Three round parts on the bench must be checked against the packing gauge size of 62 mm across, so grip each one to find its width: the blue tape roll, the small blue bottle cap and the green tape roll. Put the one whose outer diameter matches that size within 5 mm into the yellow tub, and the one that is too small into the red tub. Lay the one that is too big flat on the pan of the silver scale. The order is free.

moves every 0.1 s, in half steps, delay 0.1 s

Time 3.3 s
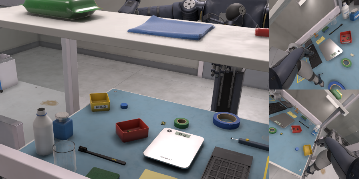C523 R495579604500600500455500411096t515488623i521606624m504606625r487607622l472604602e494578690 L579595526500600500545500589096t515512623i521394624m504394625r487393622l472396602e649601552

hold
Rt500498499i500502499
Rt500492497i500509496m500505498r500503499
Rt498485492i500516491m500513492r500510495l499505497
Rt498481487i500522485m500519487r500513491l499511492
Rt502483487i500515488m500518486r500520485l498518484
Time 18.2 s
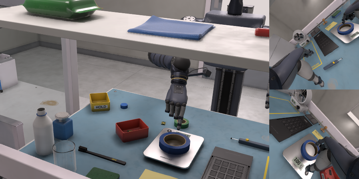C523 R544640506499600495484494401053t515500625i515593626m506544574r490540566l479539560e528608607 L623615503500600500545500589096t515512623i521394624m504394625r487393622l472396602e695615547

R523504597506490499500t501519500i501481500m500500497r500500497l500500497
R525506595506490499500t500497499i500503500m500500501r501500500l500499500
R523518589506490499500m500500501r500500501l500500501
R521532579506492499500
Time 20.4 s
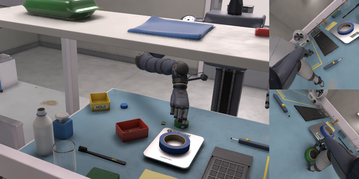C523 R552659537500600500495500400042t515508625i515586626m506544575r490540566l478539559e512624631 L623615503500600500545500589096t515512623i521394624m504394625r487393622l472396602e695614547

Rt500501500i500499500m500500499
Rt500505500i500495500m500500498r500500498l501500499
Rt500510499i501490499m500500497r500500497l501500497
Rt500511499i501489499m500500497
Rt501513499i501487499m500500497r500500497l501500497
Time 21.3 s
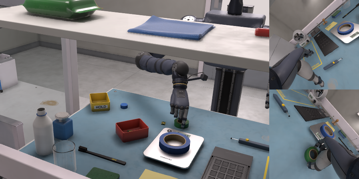C523 R552659537500600500495500400036t515512625i515583626m506544569r490540561l479539555e512624631 L623615503500600500545500589096t515512623i521394624m504394625r487393622l472396602e695614547

R500494500
R500472500m500500497r500501498l500501498
R498446500
R487426505500502500500
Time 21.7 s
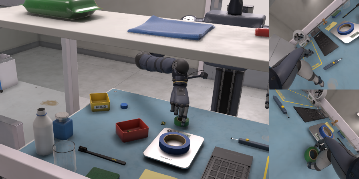C523 R552654537500600500495500400036t515512625i515582626m506544565r490540558l478540552e512623630 L623615503500600500545500589096t515512623i521394624m504394625r487393622l472396602e695614547

R468420514500506500500t500514498i501486498m500501498r500501499l500501499
R439440527500508500500e466466529
R417468538500508500500e457474551
R405486541500508500500i501487499r500501499l500501499
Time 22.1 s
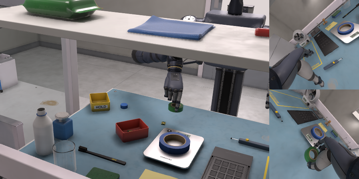C523 R542640541500600500490500400036t515512624i515582625m506545563r490541557l478541551e508616632 L623615503500600500545500589096t515512623i521394624m504394625r487393622l472396602e695614547

R403496540502510500500
R403498542502510500500
R403500544500510500500
R405500543500510500500
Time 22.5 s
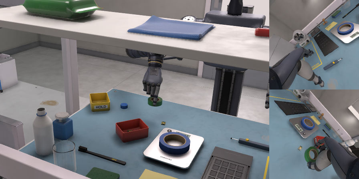C523 R521639550500600500483500401036t515513624i515582625m506545563r490542556l478542551e500613646 L623615503500600500545500589096t515512623i521394624m504394625r487393622l472396602e695615546

R405500543500510500500
R405500543500510500500
R404502546500510500500e485480559
R404500546500510500500
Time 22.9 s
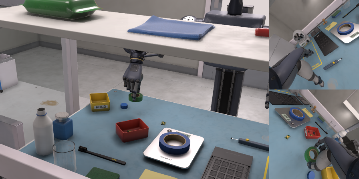C523 R500640560500600500476500403036t515513624i515582625m506545563r490542556l478542551e495611659 L623615503500600500545500589096t515512623i521394624m504394625r487393622l472396602e695615546

R402500544500510500500
R403500542500510500500
R403500542500510500500
R404504539500508502500
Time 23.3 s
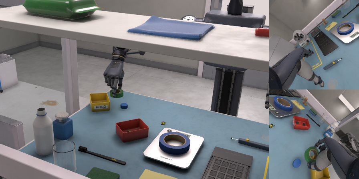C523 R479640570500600500469500405036t515513624i515582625m506545563r490542556l478542551e493607670 L623615503500600500545500589096t515512623i521394624m504394625r487393622l472396602e695614547

R414512537500506502500
R437520527500504500500
R457524517500504500500
R479516507
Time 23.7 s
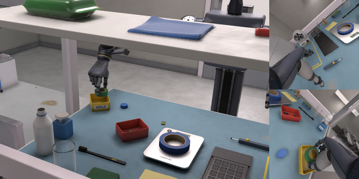C523 R462643577500600500465500406036t515513624i515582625m506545563r490542556l478542551e493606675 L623615503500600500545500589096t515512623i521394624m504394625r487393622l472396602e695614547

hold
Rt502513499r499501500
hold
R502504501
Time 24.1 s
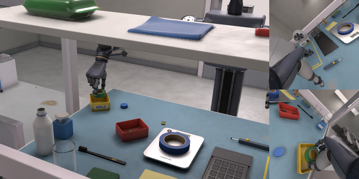C523 R461644577500600500464500407036t516513624i515582625m506545563r490542556l478542551e493606675 L623615503500600500545500589096t515512623i521394624m504394625r487393622l472396602e695614547

R502524500
R504542499
R501546498
R500542500
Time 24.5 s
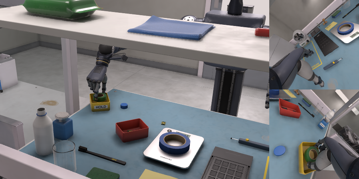C523 R461651577500600500464500407036t516512624i515582625m506545563r490543556l478542551e494608675 L623615503500600500545500589096t515512623i521394624m504394625r487393622l472396602e695614547

R500534500
R500526500t500510499i500491499e500502500
R500514500t500503500i500497500
Rt500499500i500501500
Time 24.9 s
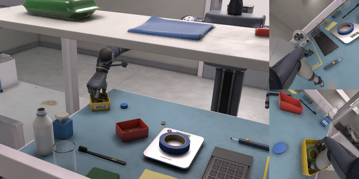C523 R461658577500600500464500407036t516512624i515583625m506545563r490543556l478542551e494610675 L623615503500600500545500589096t515512623i521394624m504394625r487393622l472396602e695614547

R500500500t500497500i500502500
Rt500497500i500503500
Rt500495500i500504500m500500501
Rt499495500i500504500m500499505r500498504l500499501
Ri500502500m500498507r500499504l501498505
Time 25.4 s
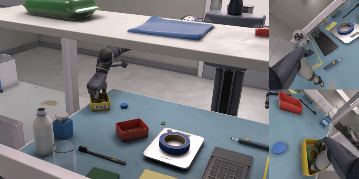C523 R461658577500600500464500407043t516508625i515587625m506545563r490543556l478542551e494610675 L623615503500600500545500589096t515512623i521394624m504394625r487393622l472396602e695614547

R500488502m500498508r500498507l501497505
R500462502m500500506l501498506
R508436500m500501504r500499505l500500503
R520418499r500500502l500501503
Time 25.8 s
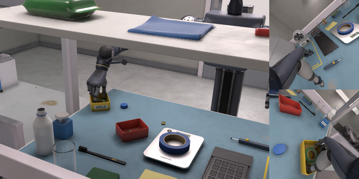C523 R461652577500600500464500407046t515505625i515588625m506543572r490540563l479539557e494609675 L623615503500600500545500589096t515512623i521394624m504394625r487393622l472396602e695614547

R545424498t500504500i500494500m500500502r500500502l500500502
R579456496m500500501
R600494497t500504500i500494500
R602524496t500504500i500496500
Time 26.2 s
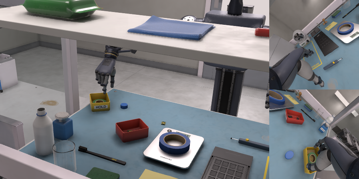C523 R474640576500600500464500407040t515508625i515583625m506543574r490540566l478539559e493605677 L623615503500600500545500589096t515512623i521394624m504394625r487393622l472396602e695614547

R583542497
R552548496t500503500
R524540498t500499500i500499500
R508520500t500504500i500494500m500500499r500500499
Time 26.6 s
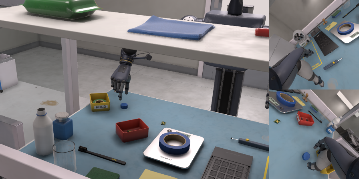C523 R489649576500600500464500407035t515511625i515580625m506544574r490540566l478539559e494608678 L623615503500600500545500589096t515512623i521394624m504394625r487393622l472396602e695614547

Rt500501500i500499500m499500500r501500500
R500500500t500503500i500498500m500500499
Rt500501500i500503500m500500501r500500501
R500510500i500498500
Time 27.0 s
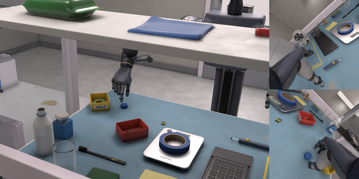C523 R489650576500600500464500407032t515513625i515578625m506544574r491540566l478539559e494609679 L623615503500600500545500589096t515512623i521394624m504394625r487393622l472396602e695614547

R500528500t500506500i500494500m500500499r500500499l501500499
R500542500t500502500i500498500m500500499r500500499l501500500e502504501
R498540500i500502500m501500500r500500501
R499528502m500500501r500500501l500500501
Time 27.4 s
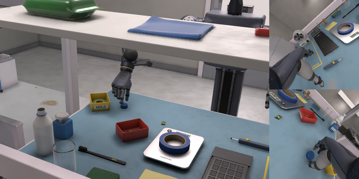C523 R489656575500600500464500407027t515517625i515575625m506544573r490540565l479539559e494610679 L623615503500600500545500589096t515512623i521394624m504394625r487393622l472396602e695614547

R500514502
hold
hold
Rt500508500i500493500
Rt500513500i500488500
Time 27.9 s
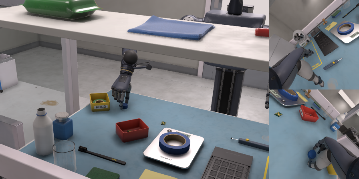C523 R489659576500600500464500407030t515516625i515578625m506543574r490540566l479539560e495610679 L623615503500600500545500589096t515512623i521394624m504394625r487393622l472396602e696614547

Rt500513500i500488500
Rt500502499i500497499
Rt501505498i501494498m500500498r500500498l500500499
Rt501510497i502489497m500500497r500500497l500500497
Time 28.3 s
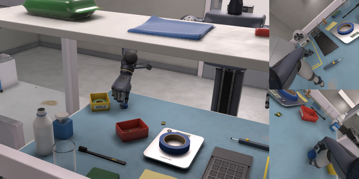C523 R489659576500600500464500407017t515524625i515570625m506543574r490540566l479539560e495610679 L623615503500600500545500589096t515512623i521394624m504394625r487393622l472396602e696614547

Rt501513497m500500497l501500497
Ri501489498m500500497r500500497
Rm500500497r500500497l501501497
Rm500500497
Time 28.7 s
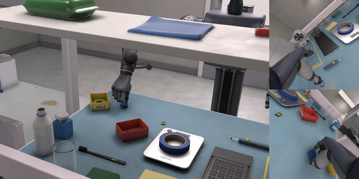C523 R489659576500600500464500407015t515526624i515569625m506544570r490540563l479539557e495610679 L623615503500600500545500589096t515512623i521394624m504394625r487393622l472396602e696614547

Rm500500497r500500497
R500490500m500500497r500500497l500500498
R500466500
R502442493m500500497r500501497l500500498
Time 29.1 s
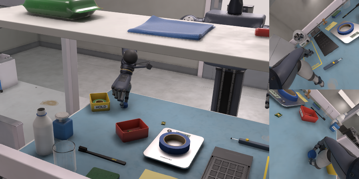C523 R489657576500600500464500407015t515526624i515569625m506544566r491540559l479540553e495610679 L623615503500600500545500589096t515512623i521394624m504394625r487393622l472396602e696614547

R504422481
R508422457
R511444427500502500500m500501498r499501499l500501499
R515470406
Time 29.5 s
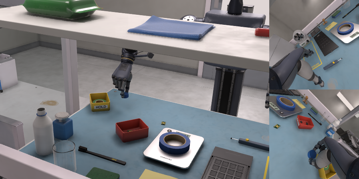C523 R490642569500600500464500407015t515526624i515569625m506544564r491541557l479540552e494608673 L623615503500600500545500589096t515512623i521394624m504394625r487393622l472396602e696614547

R518488401500504500500
R520498403i502488497r500502499l500501499
R518500401
R515500400500502502500
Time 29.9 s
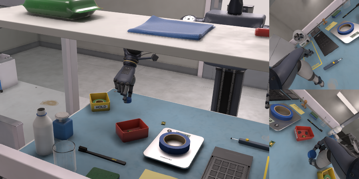C523 R494639547501600500462500407016t515526624i515569625m506545563r490542556l478542551e497611651 L623615503500600500545500589096t515512623i521394624m504394625r487393622l472396602e696614547

R515500398500504502500e540484402
R515504400
R516512404
R515520418498502500500
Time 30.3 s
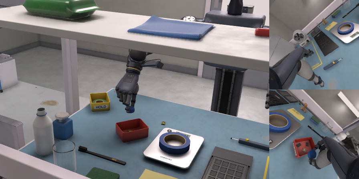C523 R497640526501600501461501408016t515526624i516568625m506545562r490543556l478542550e507608629 L623615503500600500545500589096t515512623i521394624m504394625r487393622l472396602e695615547

R511524442
R504522466497502503500
R501512485
R500504498
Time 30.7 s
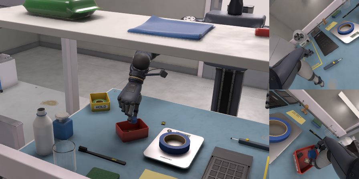C523 R500644514500600501460501409016t515526624i516568625m506545562r490543556l478542550e516606616 L623615503500600500545500589096t515512623i521394624m504394625r487393622l472396602e695614547

hold
hold
R498520500
R498540500
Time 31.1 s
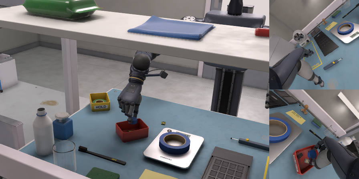C523 R500645514500600500459500409016t515526624i516568625m506545562r490543556l478542550e516606616 L623615503500600500545500589096t515512623i521394624m504394625r487393622l472396602e695615547

R498548500
R498542500
R500534502
R500524502t501509498i501492498
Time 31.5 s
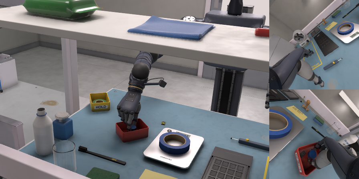C523 R499655514500600500459500409016t515526624i516568625m506545562r490543556l478542550e518611616 L623615503500600500545500589096t515512623i521394624m504394625r487393622l472396602e695615547

R500514502t500503500i500497500
R500506500t500499500i500501500
R500502500t500498500i500502500
Rt500497500i500503500
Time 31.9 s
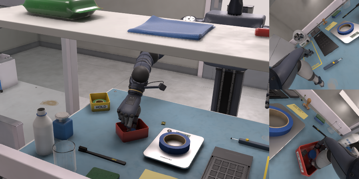C523 R499657514500600500459500409018t515524624i515570625m506545562r490543556l478542550e518612617 L623615503500600500545500589096t515512623i521394624m504394625r487393622l472396602e695615547

hold
Rt500498500m500500501
Rt500498500i500501500m500499505r500499502l500499501
R500488500t500498500i500501500m500498507r500498506l501498505
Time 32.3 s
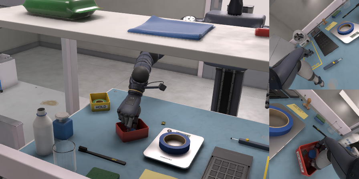C523 R499657515500600500459500409022t515522624i515572625m506545563r490543556l478542551e518612617 L623615503500600500545500589096t515512623i521394624m504394625r487393622l472396602e695615547

R500464502m500498508r500498504l500498504
R501436504m500500506r500498506l501499506
R502410508m500501504r500499505l500499504e482458502
R507396519m500501503l500500504
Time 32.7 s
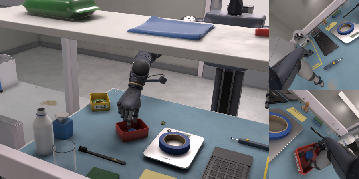C523 R499648515500600500459500409023t515520624i515573625m506543572r490540562l479539556e517610617 L623615503500600500545500589096t515512623i521394624m504394625r487393622l472396602e695615547

R517402537l500500502
R522418548r500500501
R519440545r500500501
R514464534
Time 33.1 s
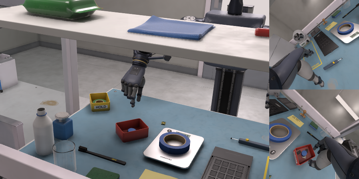C523 R503628523499600499459499409023t515520624i515573625m506543574r490540565l479539559e510603622 L623615503500600500545500589096t515512623i521394624m504394625r487393622l472396602e695614547

R508486517
hold
hold
hold
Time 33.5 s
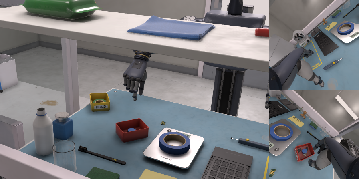C523 R504625526500600500459500409023t515520624i515573625m506543574r490540566l479539559e508602625 L623615503500600500545500589096t515512623i521394624m504394625r487393622l472396602e695614547

hold
hold
hold
hold
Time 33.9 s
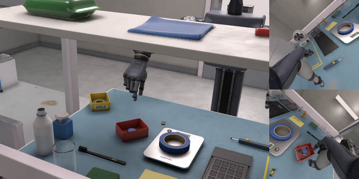C523 R504625526500600500459500409023t515520624i515573625m506543574r490540566l479539559e508602625 L623615503500600500545500589096t515512623i521394624m504394625r487393622l472396602e695614547

hold
hold
hold
hold
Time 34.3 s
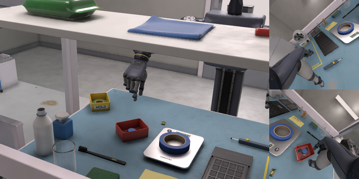C523 R504625526500600500459500409023t515520624i515573625m506543574r490540566l479539559e508602625 L623615503500600500545500589096t515512623i521394624m504394625r487393622l472396602e695614547

done
